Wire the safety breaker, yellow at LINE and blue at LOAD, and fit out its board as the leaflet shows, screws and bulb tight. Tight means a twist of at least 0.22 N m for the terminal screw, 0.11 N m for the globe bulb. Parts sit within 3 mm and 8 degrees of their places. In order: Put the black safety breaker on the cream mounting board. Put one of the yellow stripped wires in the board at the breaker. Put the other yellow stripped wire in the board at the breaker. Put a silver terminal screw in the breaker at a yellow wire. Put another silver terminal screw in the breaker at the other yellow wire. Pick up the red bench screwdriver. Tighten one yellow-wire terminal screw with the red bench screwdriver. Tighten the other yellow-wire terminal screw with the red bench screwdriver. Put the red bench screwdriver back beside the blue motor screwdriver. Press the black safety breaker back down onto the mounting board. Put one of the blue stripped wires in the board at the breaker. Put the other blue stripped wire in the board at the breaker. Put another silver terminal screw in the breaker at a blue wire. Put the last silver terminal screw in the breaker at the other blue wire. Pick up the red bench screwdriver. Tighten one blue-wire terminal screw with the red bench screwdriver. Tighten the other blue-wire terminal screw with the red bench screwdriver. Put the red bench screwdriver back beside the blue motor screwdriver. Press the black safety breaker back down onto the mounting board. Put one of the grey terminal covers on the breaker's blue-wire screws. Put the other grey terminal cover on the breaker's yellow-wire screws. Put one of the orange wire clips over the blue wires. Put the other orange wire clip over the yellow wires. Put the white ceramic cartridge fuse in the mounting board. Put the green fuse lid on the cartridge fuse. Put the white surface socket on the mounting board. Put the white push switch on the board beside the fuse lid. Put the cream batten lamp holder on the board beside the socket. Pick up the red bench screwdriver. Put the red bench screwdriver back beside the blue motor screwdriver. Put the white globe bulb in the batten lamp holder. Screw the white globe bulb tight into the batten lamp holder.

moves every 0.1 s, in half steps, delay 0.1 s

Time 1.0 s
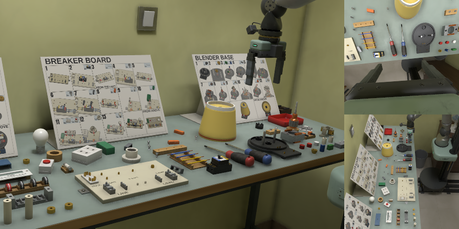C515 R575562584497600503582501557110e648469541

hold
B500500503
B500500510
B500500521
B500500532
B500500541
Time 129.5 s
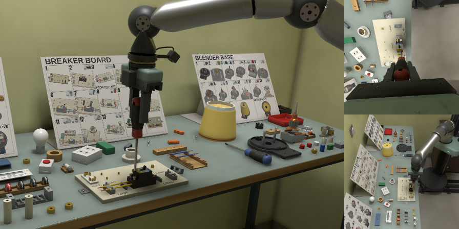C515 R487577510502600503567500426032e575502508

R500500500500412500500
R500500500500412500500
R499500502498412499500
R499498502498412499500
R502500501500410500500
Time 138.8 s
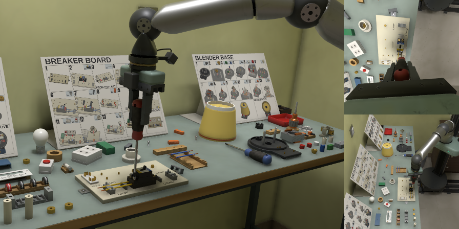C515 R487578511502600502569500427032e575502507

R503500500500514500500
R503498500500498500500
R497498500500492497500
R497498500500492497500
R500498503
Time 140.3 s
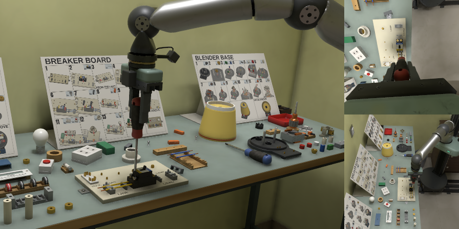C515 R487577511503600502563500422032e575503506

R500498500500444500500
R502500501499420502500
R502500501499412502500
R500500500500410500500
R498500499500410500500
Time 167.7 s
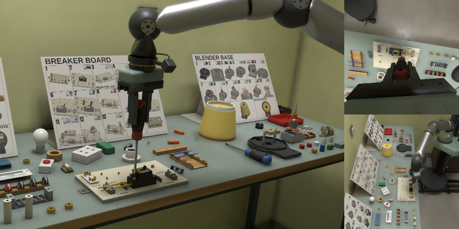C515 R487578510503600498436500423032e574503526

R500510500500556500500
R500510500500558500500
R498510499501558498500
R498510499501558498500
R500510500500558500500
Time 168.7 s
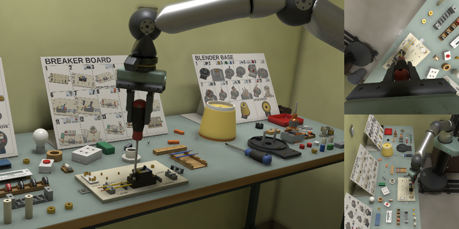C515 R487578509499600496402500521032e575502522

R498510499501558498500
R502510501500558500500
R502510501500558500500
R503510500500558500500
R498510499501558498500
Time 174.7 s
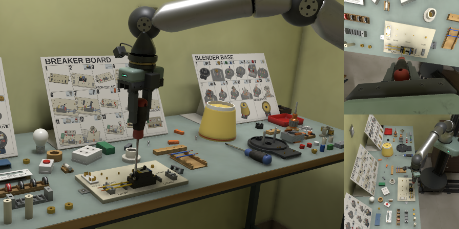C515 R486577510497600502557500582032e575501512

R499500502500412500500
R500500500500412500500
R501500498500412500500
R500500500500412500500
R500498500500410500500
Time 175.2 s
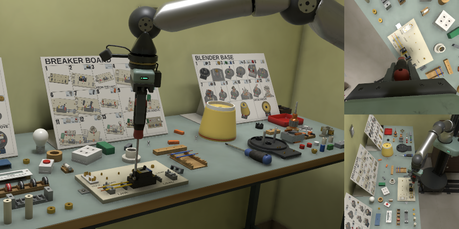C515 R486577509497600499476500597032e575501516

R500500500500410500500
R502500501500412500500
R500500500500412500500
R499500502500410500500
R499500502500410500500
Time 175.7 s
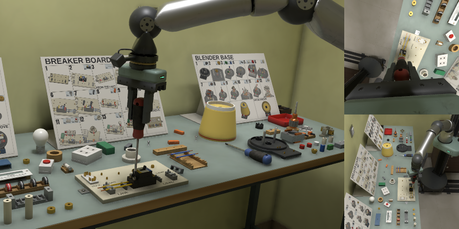C515 R487577509498600497415500553032e575501520

R500498500500412500500
R500498500500412500500
R500500500500410500500
R500500500500410500500
R501500498500412500500
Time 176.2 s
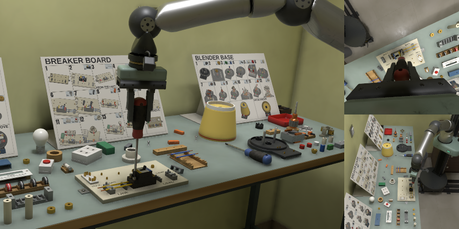C515 R487577510502600497407501462032e575502524

R500500500500412500500
R500500500500432500500
R497500500498468499500
hold
R499500502
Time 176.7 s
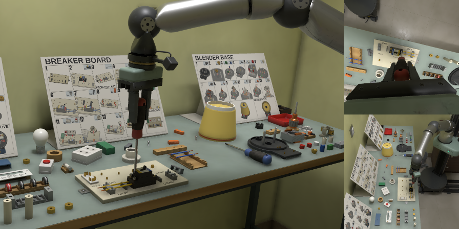C515 R487577510504600498442500418032e574503526

hold
hold
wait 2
R500498500500498500500
hold
hold
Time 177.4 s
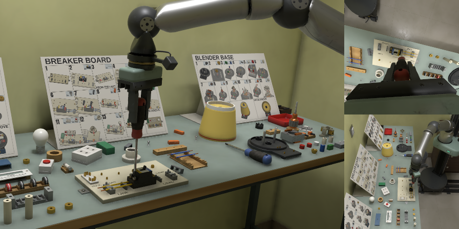C515 R487577510504600498443500418032e574504526

R498500499
hold
R500500500
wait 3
R500500500
R500504500
R500506500
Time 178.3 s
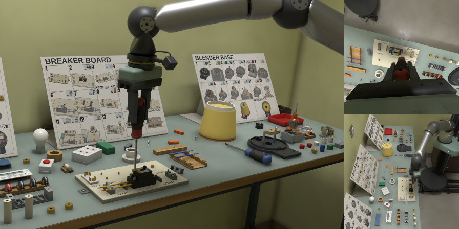C515 R487577510504600498443500418032e574504526

R500506500
R500504500
R500506500
hold
hold
hold
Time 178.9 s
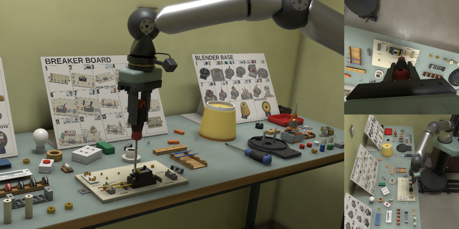C515 R487578510504600498443500418032e574504526

hold
hold
hold
R500508500
hold
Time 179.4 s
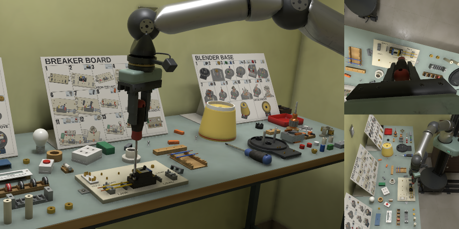C515 R487578510504600498443500418032e574504526

hold
R499508502
R501510498502514501500
R501510498502536501500
R499510502500552500500
R500510500500556500500
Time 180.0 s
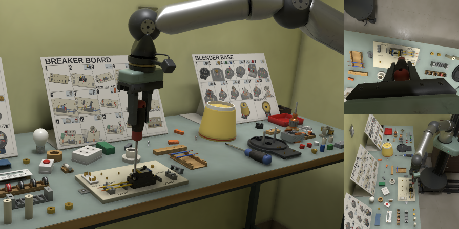C515 R487578510503600498433500426032e574503526

R500510500500556500500
R501510498502558501500
R500510500500558500500
R500510500500558500500
R498510499501558498500
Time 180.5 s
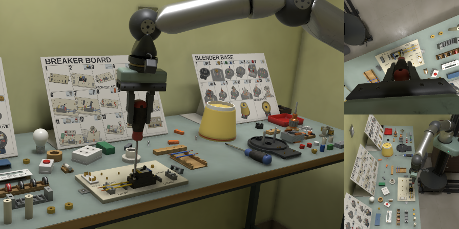C515 R487578510501600496404500471032e574502524

R498510499501558498500
R500510500500556500500
R500510500500556500500
R502510501500558500500
R502510501500558500500
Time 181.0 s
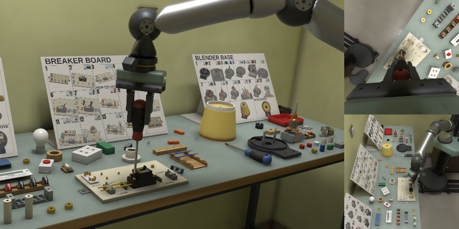C515 R487578509500600496403501525032e574502521

R502510501500558500500
R498510499501558498500
R498510499501556498500
R498510499501556498500
R502510501500558500500
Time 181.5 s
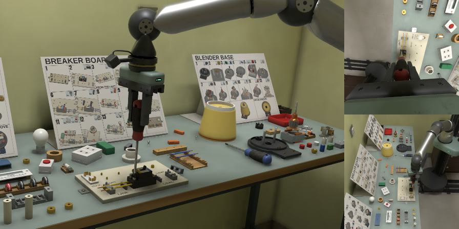C515 R487578509498600497430501571032e574502519

R504510498502558501500
R498510499501558498500
R500510497501558498500
R502510501500558500500
R502512501500556500500
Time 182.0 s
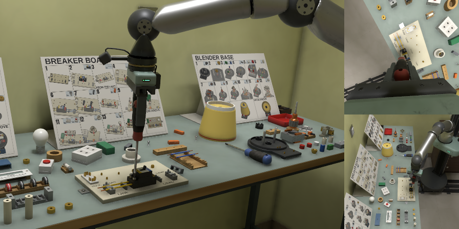C515 R486578509497600499477501597032e575502516

R500510497501556498500
R500510497501558498500
R502510501500558500500
R500510503498558499500
R503512500500558500500
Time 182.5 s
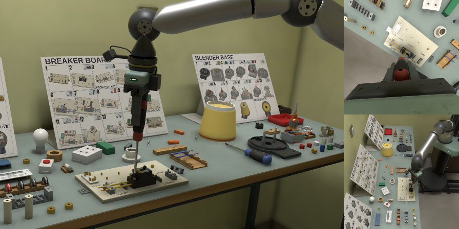C515 R486578509496600501530501595032e575501513

R500510500501558498500
R498510499501556498500
R500510497501556498500
R502512501500558500500
R502510501500558500500
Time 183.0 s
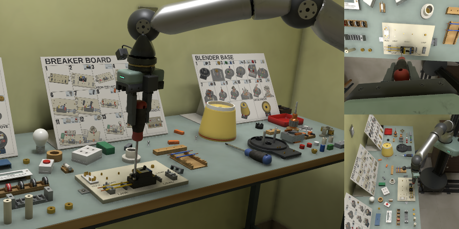C515 R486578510498600502571500570032e575502511

R503510500500558500500
R500510497501558498500
R500510497501558498500
R503510500500558500500
R503510500500558500500
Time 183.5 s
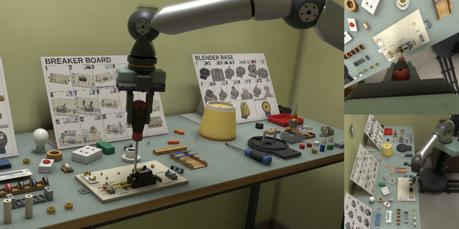C515 R486578510499600504598500518032e575503508

R500510503498560499500
R500500500500484500500
R501500498
R500500500500486500500
hold
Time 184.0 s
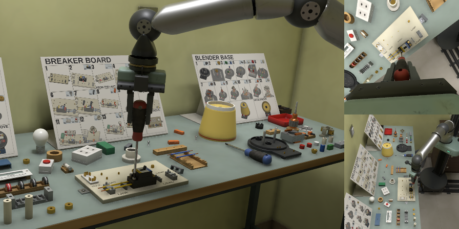C515 R486579510499600504600501504032e575502508

hold
R500490500
R501482498500498500500
R500484500500484500500
R499494502500470500500
R498500503500464500500
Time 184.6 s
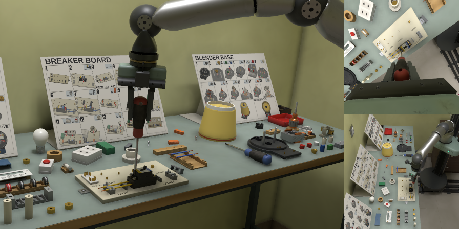C515 R486576510499600503600501509032e576501508

R498500503500462500500
R499500502500462500500
R499500504500464500500
R500500503500464500500
R499500502500462500500
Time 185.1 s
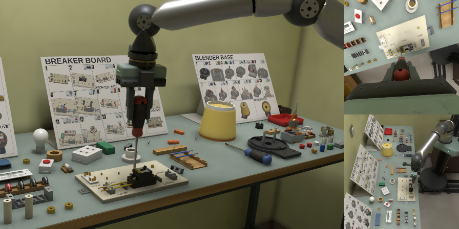C515 R486576511497600503590501543032e575501510

R494500501501462498500
R499500502500464500500
R499500502500464500500
R499498502500462500500
R499500502500462500500
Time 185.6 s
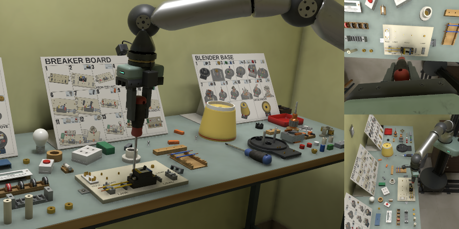C515 R485576511497600502569501572032e575502512

R500500503500464500500
R499498502500464500500
R498500503500464500500
R499500504500462500500
R500498503500462500500
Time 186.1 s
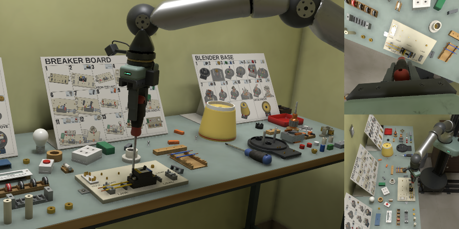C515 R485576511496600501539501592032e575502514

R499498502500464500500
R496498502500464500500
R498500503500464500500
R498500503500462500500
R499498502500462500500
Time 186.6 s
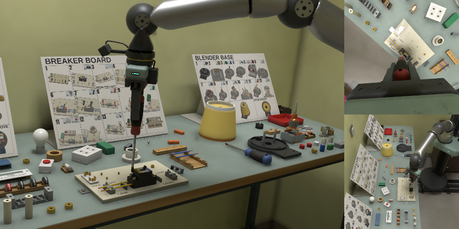C515 R484576512496600500508501600032e574503516

R499500502500464500500
R502500501502464501500
R499500504500466500500
R499498502500478500500
hold
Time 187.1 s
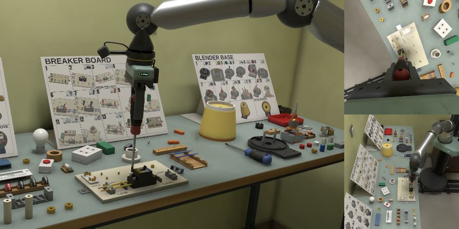C515 R484576512496600499472500596032e574503517

R501500498
hold
hold
R499502502
R499506502
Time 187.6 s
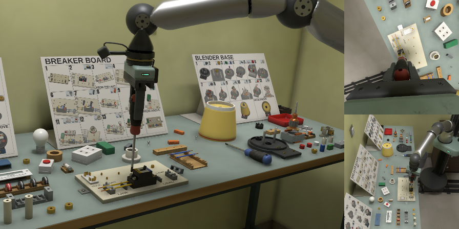C515 R484576512496600498466500594032e574503518

hold
hold
hold
R499500502
hold
R499498502
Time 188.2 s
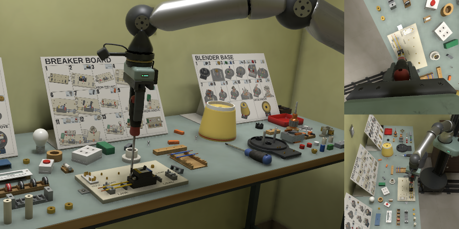C515 R484576512496600498466500594032e574504518

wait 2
R500500500
hold
R500502500
hold
R500504500
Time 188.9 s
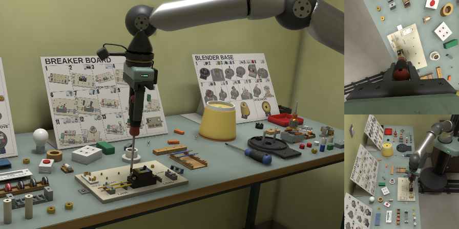C515 R484577513496600498466500594032e574504518

hold
R500504500
hold
R500504500
hold
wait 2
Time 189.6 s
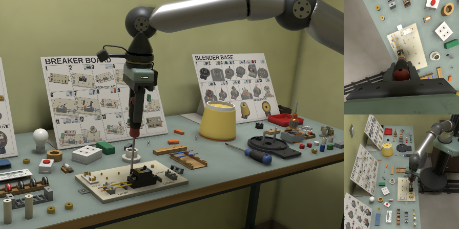C515 R484577513497600498466500594032e573504518

R500504500
R500500500
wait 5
R500498500
R500496500
R500494500
R500494500
hold
hold
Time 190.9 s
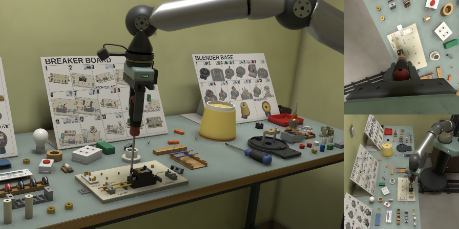C515 R484577513496600498466500594032e574504518

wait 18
R500502500
R501506498
R501506498
R500504500
R500506500
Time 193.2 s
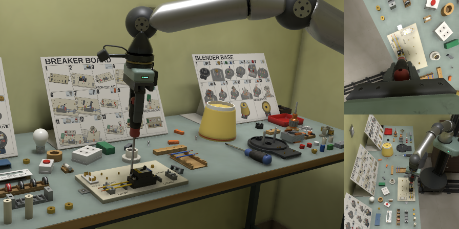C515 R484577513496600499466500594032e574504518

hold
R500508500
R500500500
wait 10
R500502500
R500504500
hold
R500504500500504500500
R500504500500510500500
R500504500500514500500
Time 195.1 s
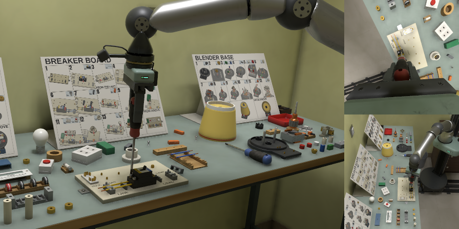C515 R484577513496600499468500595032e574504518

R500504500500516500500
R500504500500516500500
R500504500500516500500
R500504500500516500500
R500506500500516500500
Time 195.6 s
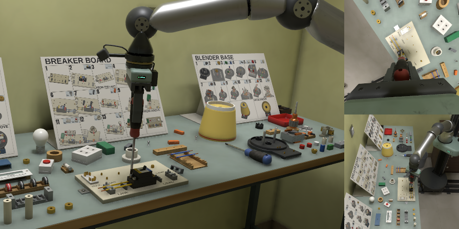C515 R484577513496600499481500598032e574504517

R500504500500518500500
R500504500500518500500
R500504500500516500500
R500504500500516500500
R500504500500516500500
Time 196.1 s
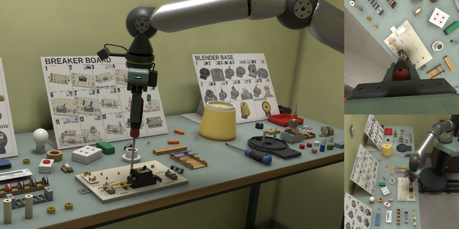C515 R484577513496600499495500600032e574503516

R500506500500516500500
R500504500500516500500
R498504499501516498500
R498504499501516498500
R500504500500516500500
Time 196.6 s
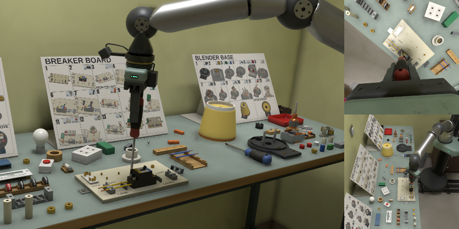C515 R484577513496600500512500599032e574504516

R500506500500516500500
R500504500500516500500
R500504500500516500500
R500504500500518500500
R500504500500518500500
